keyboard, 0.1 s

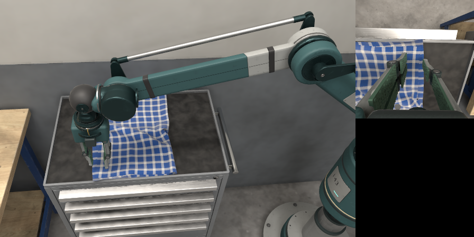R -249 950 645, -1 100 -1, -99 -1 -10, 44. Camera 1014, 3 74 67, 100 -4 0

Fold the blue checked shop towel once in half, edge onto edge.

> a1 f6 w1
